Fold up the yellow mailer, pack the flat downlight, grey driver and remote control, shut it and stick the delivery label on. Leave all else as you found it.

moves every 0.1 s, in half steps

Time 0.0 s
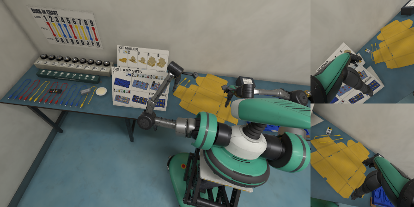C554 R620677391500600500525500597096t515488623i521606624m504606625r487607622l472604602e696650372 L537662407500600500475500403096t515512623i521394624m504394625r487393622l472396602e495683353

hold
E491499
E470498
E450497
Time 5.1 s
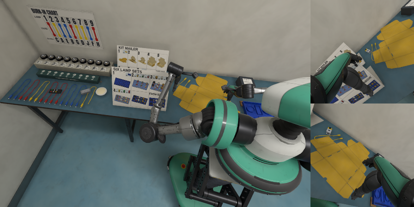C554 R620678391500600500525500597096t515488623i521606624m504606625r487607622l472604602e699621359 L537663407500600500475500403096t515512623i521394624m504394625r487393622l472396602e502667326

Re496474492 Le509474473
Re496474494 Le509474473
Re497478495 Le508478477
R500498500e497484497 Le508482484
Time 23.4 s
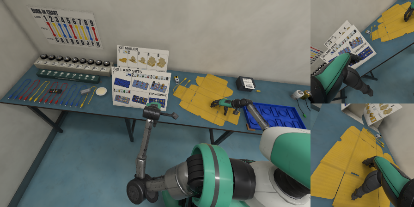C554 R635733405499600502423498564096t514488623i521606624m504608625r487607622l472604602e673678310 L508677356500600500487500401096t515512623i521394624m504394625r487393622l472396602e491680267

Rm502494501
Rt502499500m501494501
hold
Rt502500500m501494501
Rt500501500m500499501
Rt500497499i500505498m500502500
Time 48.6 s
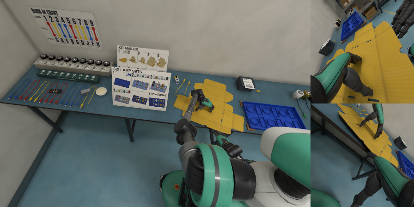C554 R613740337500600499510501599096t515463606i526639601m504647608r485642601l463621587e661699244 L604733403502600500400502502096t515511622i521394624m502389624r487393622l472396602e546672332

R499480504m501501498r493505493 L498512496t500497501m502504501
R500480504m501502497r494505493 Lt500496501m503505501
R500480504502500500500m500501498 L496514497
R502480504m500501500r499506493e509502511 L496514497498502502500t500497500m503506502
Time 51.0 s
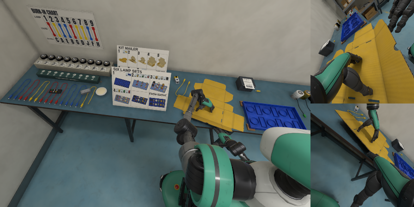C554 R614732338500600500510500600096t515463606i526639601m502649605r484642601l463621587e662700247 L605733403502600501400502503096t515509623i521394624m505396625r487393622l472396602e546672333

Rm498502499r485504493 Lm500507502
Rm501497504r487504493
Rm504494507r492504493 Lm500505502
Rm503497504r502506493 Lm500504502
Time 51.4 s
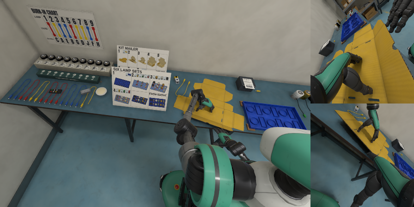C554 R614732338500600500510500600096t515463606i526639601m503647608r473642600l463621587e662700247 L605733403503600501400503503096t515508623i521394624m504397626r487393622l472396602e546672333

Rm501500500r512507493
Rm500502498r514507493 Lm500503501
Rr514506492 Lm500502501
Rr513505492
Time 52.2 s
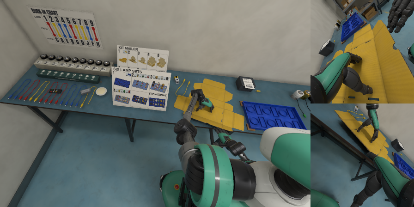C554 R614732338500600500510500600096t515463606i526639601m505648607r486641601l463621587e662700247 L605733403503600500400503503096t515507624i521394624m504395626r487393622l472396602e546672332

Rr487494507 Lt501501500
Rr488493507 Lm501500500
Rm499503497r494494506 Lm501500500
Rm498505494r504502499 Lm501499500
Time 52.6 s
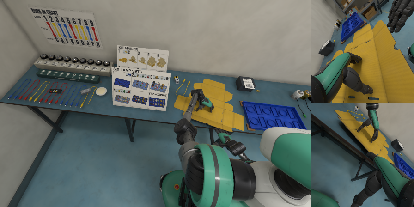C554 R614732338500600500510500600096t515463606i526639601m505646610r473634608l463621587e662700247 L604733403502600501400502503096t516507624i521394624m504395625r487393622l472396602e546672333

Rm497507492r509506495
Rm496509490r508506494
Rm496510489
hold
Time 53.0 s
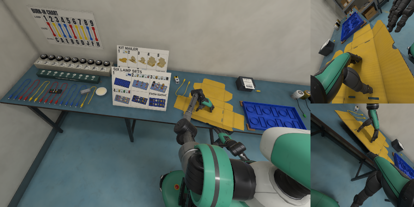C554 R614732338500600500510500600096t515463606i526639601m502651604r482640602l463621587e662700247 L604733403502600501400502503096t516506624i521394624m504394625r487393622l472396602e546672333

Rm499505495 Lm500499500
Rm501502499
Rm503499503
Rm504496505
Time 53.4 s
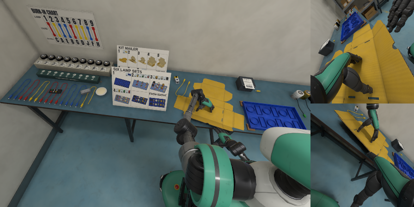C554 R614732338500600500510500600096t515463606i526639601m504648608r483640602l463621587e662700247 L605733403502600500400502503096t516506624i521394624m504394625r487393622l472396602e546672333

Rm504495504
Rm503502497r501501499 Lm501500501
Rm500506493r501503497
Rm497506492r500502499
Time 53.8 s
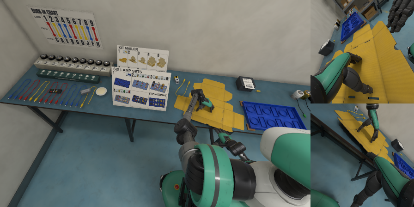C554 R614732338500600500510500600096t515463606i526639601m507645610r484641601l463621587e662700247 L604733403502600501400502503096t516506624i521394624m504394625r487393622l472396602e546672333

Rm495506492r500501500
Rm493508490r500499501 Lt501502499
Rm492510490
Rm493505496
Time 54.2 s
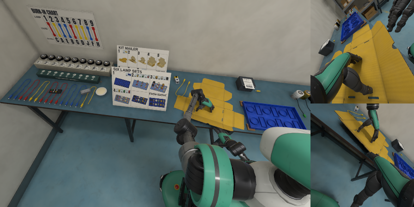C554 R614732338500600500510500600096t515463606i526639601m501650604r483641602l463621587e662700247 L605733403502600500400502503096t516507623i521394624m504392625r487393622l472396602e546672333

Rm497499502 Lt501500500
Rm501496505 L496514497
Rm505495506 Lm501503501
Rm509497504
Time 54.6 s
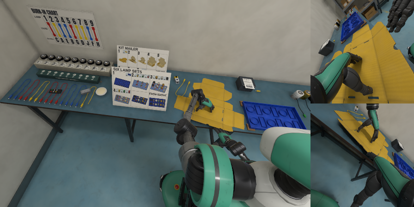C554 R614732338500600500510500600096t515463606i526639601m503644612r483641602l463621587e662700247 L605733403502600500400502503096t516507623i521394624m504392625r487393622l472396602e546672333

Rm510502499
Rm503504496 Lm501504501
Rm497503496
Rm495502497
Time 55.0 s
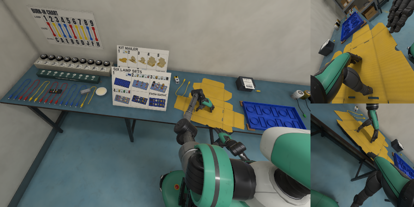C554 R614732338500600500510500600096t515463606i526639601m507647608r483641602l463621587e662700247 L605733403502600500400502503096t516507623i521394624m504392625r487393622l472396602e546672333

Rm496501498 Lm501505501
hold
Rm499500500 Lt500500501
hold
Lm501505502
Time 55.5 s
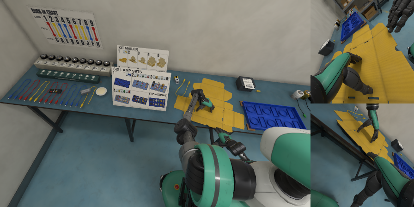C554 R614732338500600500510500600096t515463606i526639601m504648607r483641602l463621587e662700247 L605733403502600500400502503096t516507624i521394624m504393625r487393622l472396602e546672333

Lm501505502
Lt500501499
Lm501506501
hold
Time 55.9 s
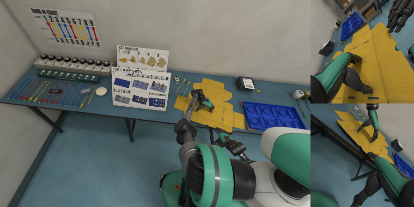C554 R614732338500600500510500600096t515463606i526639601m504648607r483641602l463621587e662700247 L605733403502600501400502503096t516507624i521394624m504393625r487393622l472396602e546672332

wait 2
L494514499
Lm501506502
Lm501507502
hold
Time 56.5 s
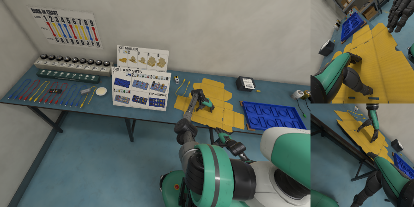C554 R614732338500600500510500600096t515463606i526639601m504648607r483641602l463621587e662700247 L605733403502600500400502503096t516509623i521394624m504393625r487393622l472396602e546672333

hold
hold
Lm501507501
Lt499499500
hold
hold
Lt499499500
hold
hold
hold
Lt498499500
hold
Lm501508502
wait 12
Lt498499500
Lm501509501
hold
hold
hold
hold
Lm501508502
hold
hold
hold
hold
hold
hold
hold
Lt497499500
hold
Lm501509502
hold
hold
Lt499499500
hold
hold
hold
Lt499499501
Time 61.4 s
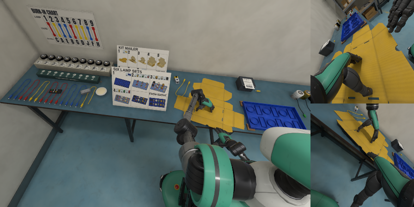C554 R614732338500600500510500600096t515463606i526639601m504648607r483641602l463621587e662700247 L605733403503600500400503503096t515509622i521394624m504394625r487393622l472396602e546672333

hold
hold
Lt500499500
Lm501508502
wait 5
Lt500499500m500508501
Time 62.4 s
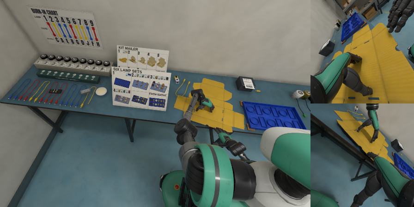C554 R614732338500600500510500600096t515463606i526639601m504648607r483641602l463621587e662700247 L605733403503600501400503503096t515509623i521394624m504394626r487393622l472396602e546672333

hold
hold
Lt501499500
hold
hold
hold
hold
hold
hold
hold
hold
hold
Lt502499501
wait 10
Lt502500500
hold
Lm501507502
hold
L492516497
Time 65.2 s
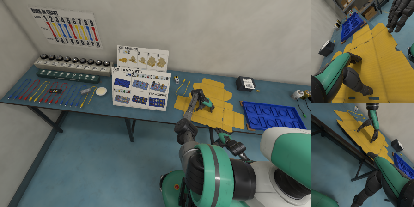C554 R614732338500600500510500600096t515463606i526639601m504648607r483641602l463621587e662700247 L605733403503600501400502503096t516509623i521394624m504394625r487393622l472396602e546672333

hold
hold
hold
hold
hold
hold
hold
hold
hold
Lm500507501
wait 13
Lt501499500
Lm501507502
hold
hold
Lt501500500
hold
hold
hold
hold
hold
hold
hold
hold
hold
hold
hold
Lm500508501
hold
hold
hold
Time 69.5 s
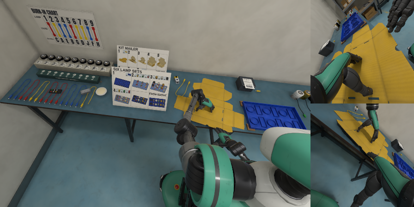C554 R614732338500600500510500600096t515463606i526639601m504648607r483641602l463621587e662700247 L605733403502600501400502503096t515509622i521394624m504394625r487393622l472396602e546672333

Lt502499500
hold
hold
Lm501508502
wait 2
R496500500 L494514497
R485504492504496500500 L494510499
R470510484510492499500 L494504499
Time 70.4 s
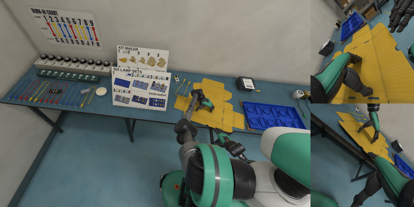C554 R613732338500600501509499600096t515463606i526639601m504648607r483641602l463621587e662700246 L605733403502600500400502503096t516509622i521394624m504393625r487393622l472396602e546672333

R464514484514488500500 L494498499
R465518490514488500500 L494494499t499502501
R470520500514488500500 L498496502498498502500t498504501
R473520507514490500500 L503498508500496502500m500499500
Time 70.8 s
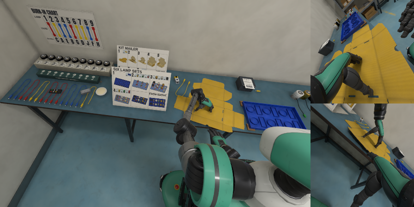C554 R605736336500599513499487599096t515463606i526639601m504648607r483641602l463621587e663699243 L604732403501600499400501502096t516512623i521394624m505401627r487393622l472396602e546672333

R473520513514490502500 L507498511500496502500m499494499
R471522514514488502500 L508498513500494500500m499493499
R471524514514488502500 L505498511
R473522513516490502500 L505500509500496500500m500498499
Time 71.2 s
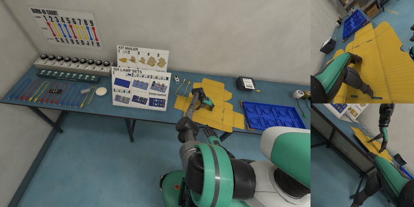C554 R599741340498597523492477597096t515463606i526639601m504648607r483641602l463621587e663699245 L606732406501600499400501499096t515512623i521394624m504394626r487393622l472396602e548669334

R475520513514490502500 L505500511500494500500
R480520515512490501500 L505502511
R489516526508494501500e501504524 L505506505
R498512534 L502510502
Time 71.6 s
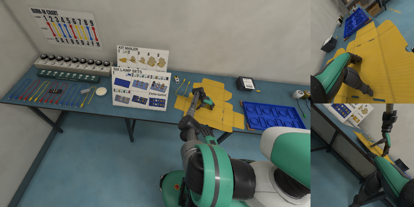C554 R595744344496595530487470594096t515463606i526639601m504648607r483641602l463621587e663700248 L607733407501600499400501496096t515512623i521394624m504394625r487393622l472396602e551667335

R501506526
L498506500500498500500
hold
hold
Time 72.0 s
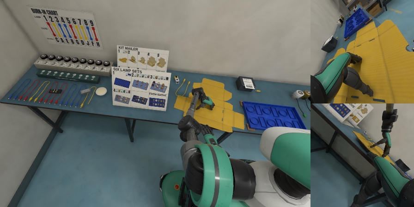C554 R595745347495595530487469594096t515463606i526639601m504648607r483641602l463621587e663700250 L607733407502600500400502496096t515512623i521394624m505394625r487393622l472396602e551667335

hold
L498510500m499499501
L498516500
L498518498m498499501
L498520498
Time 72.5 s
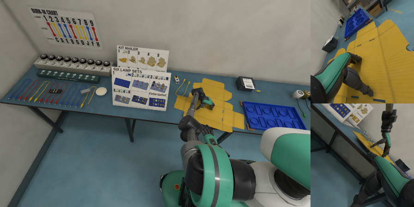C554 R595745347495595530487469594096t515463606i526639601m504648607r483641602l463621587e663700250 L607733407503600500400503496096t515513623i521394624m505394625r487393622l472396602e551667335

Lm497499501
L498522498
Lm497498501
L498522498
hold
L498524498t500498501m496497501
hold
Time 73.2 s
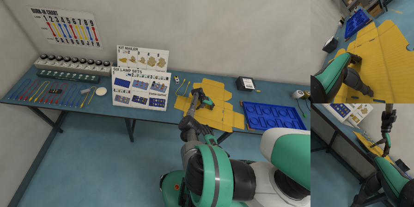C554 R595745346496595530487469594096t515463606i526639601m504648607r483641602l463621587e663700250 L607733407504600501400504496096t515514623i521394624m505395625r487393622l472396602e552667335

L498522498t500497501
hold
Lm496496500
Lt500497501
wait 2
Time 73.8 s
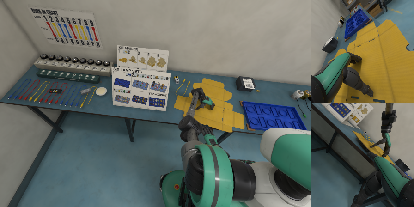C554 R595745346496595530487469594096t515463606i526639601m504648607r483641602l463621587e663700250 L607733407503600501400503496096t515513623i521394624m504394625r487393622l472396602e552667335

R495502505499506508500
R489502505498512514500 Lt500496501m497497501
R485500506498514518500e488502501
R485498508498512518500e499502512
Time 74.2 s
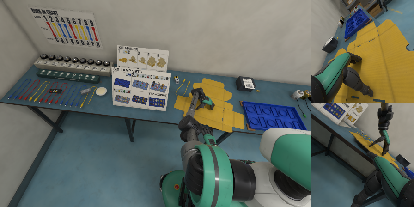C554 R592745347488594530497469595096t515463606i526639601m504648607r483641602l463621587e660701250 L607733407504600501400504496096t515513623i521394624m504393625r487393622l472396602e552667335

R495500511497508510500
R504502514
R506502519
R507500521 Lt500496501
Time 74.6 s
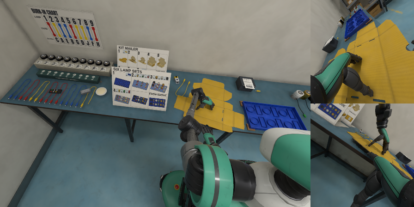C554 R592745349486594530501470595096t515463606i526639601m504648607r483641602l463621587e660701252 L607733407504600501400504496096t515513623i521394624m504393625r487393622l472396602e551667335

R506494519 Lm497498500
R506486517m500502499 Lt500495501
R507478521m499503498e508500515 Lm498500501
R507474523m498504496 Lt500494502m500502501
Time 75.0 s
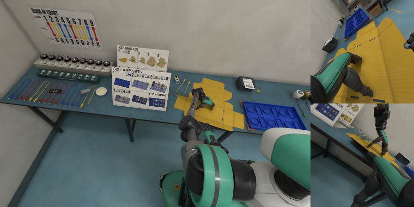C554 R593742353486594530500470595096t515463606i526639601m505647609r483641602l463621587e661701254 L607733408503600501400503496096t515513622i521394624m502390625r487393622l472396602e552667335

R509470525m497505494 L498522498t501493502m500503501
R512468529m497505493 Lt501493502m501504502
R512470535m497506492 L498524496t501492502m501505502
R513474539m497507492r499500500 Lt500492502m501506502
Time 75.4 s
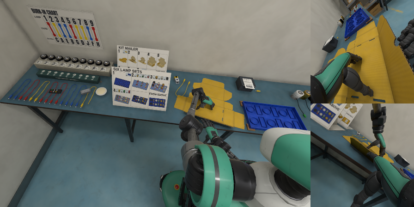C554 R595736357486595529500470596096t515463606i526639601m504647607r483641602l463621587e662701258 L607733408503600501400503495096t515513623i521394624m502389625r487393622l472396602e552666336

R516478544m498508491 Lm501507502
R516484546m498506494 Lt500493502m501508502
R513492539m499503498e512496531 Lt500494501m502509502
R512500531m500500501r501500500 Lt500494501m502509502
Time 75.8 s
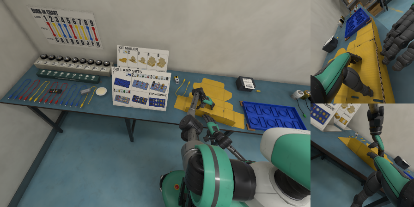C554 R597733365486595529500470595096t515463606i526639601m503647608r483640602l463621587e662701264 L607733408503600501400503495096t515513622i521394624m503390624r487393622l472396602e552666336

R511502527m501499502e513496523 Lt500495501m502510502
R509504523m502499502
R506504517m501501500 Lm502511503
R503504506m501503498r499501499 Lt499495501m502512503
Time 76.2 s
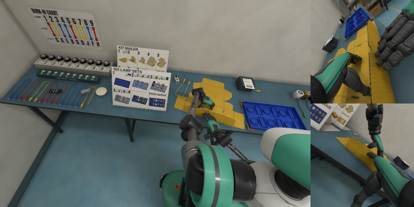C554 R599734368486594530501469595096t515463606i526639601m505646610r484640602l463621587e664700267 L607733408503600501400503495096t516513622i521394624m503390624r487393622l472396602e552666336

R500502482m500505495 Lm502513503
R501502460m498507492
R502502447m496506492 Lm502514503
R502502447m494505492 Lm502515503
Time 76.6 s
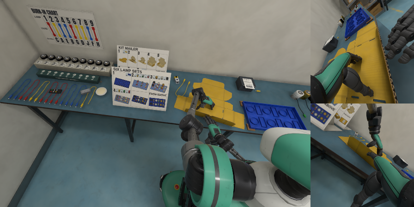C554 R599734359486594530500470595096t515463606i526639601m504651603r483641602l463621587e665700261 L607733408503600501400503495096t516513622i521394624m503390625r487393622l472396602e552666336

R500502468m494502495
R501502490m497498501 Lm503516502
R500500502500500500500m501494507 Lt498495501m503516502
Rm505495508 Lm503517502
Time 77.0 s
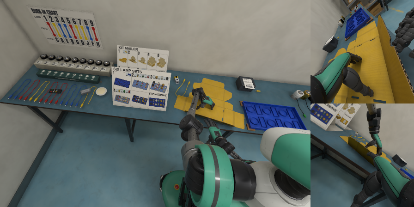C554 R599734356486594530500470595096t515463606i526639601m501648606r483641602l463621587e666700258 L607733408503600501400503495096t516513622i521394624m504392625r487393622l472396602e552666336

Rm508494507
Rm506497504r501500500 L493524493
Rm500501499r501499501 Lm502516503
R500502504m497503497 Lm501516503
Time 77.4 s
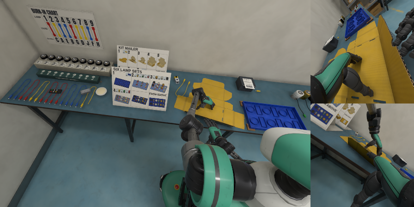C554 R599734356486594530500470595096t515463606i526639601m507646610r484640603l463621587e666700258 L608733408503600501400503495096t515513622i521394624m505393625r487393622l472396602e552666336

Rm497503497
Rr500501499
Rm498502498
Rm497503496
Rm496504495r499501499
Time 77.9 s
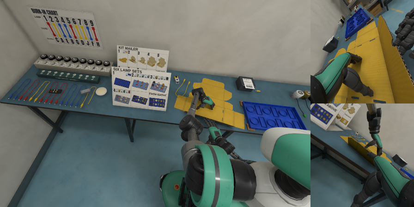C554 R599734356486594530500470595096t515463606i526639601m504647608r484640602l463621587e666700258 L608733408503600501400503495096t515513622i521394624m504393625r487393622l472396602e552666336

Rm496504495 Lt498495501
Rm498504496 Lm501516503
Rm500503498
Rm502499502
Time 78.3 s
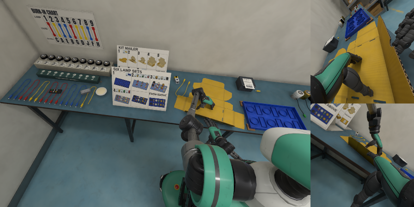C554 R599734356486594530500470595096t515463606i526639601m502650605r483641602l463621587e666700258 L608733408504600501400504495096t515513622i521394624m504393625r487393622l472396602e552666336

Rm504498503 Lm501516502
Rm506496504
Rm505497503
Rm501499500
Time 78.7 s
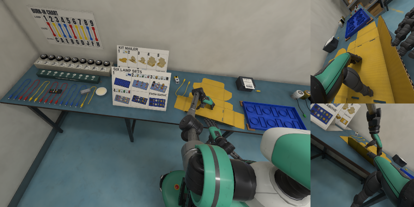C554 R599734356486594530500470595096t515463606i526639601m508646609r483641602l463621587e666700258 L608733408504600501400504495096t515513622i521394624m504394625r487393622l472396602e552666336

Rm497501498r501500500
Rm496502498
Rr501499500
Rm499501499r501500500
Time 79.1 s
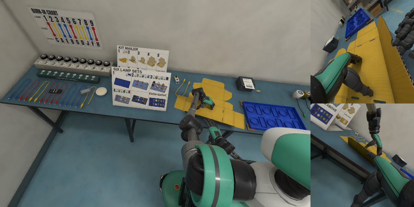C554 R599734356486594530500470595096t515463606i526639601m505647608r484640602l463621587e666700258 L608733408504600501400504495096t515513622i521394624m504394625r487393622l472396602e552666336

Rm499501499r500501500
Rm499502498r499501500
Rm498503497
Rr498500499 Lm500516501
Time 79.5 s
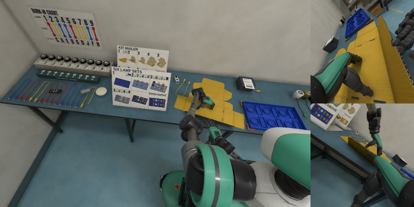C554 R599734356486594530500470595096t515463606i526639601m504648607r483641602l463621587e666700258 L608733408504600501400504495096t515513622i521394624m504394625r487393622l472396602e552666336

Rm498503497r499500499
hold
Rm499503498r501500500
Rm500502498
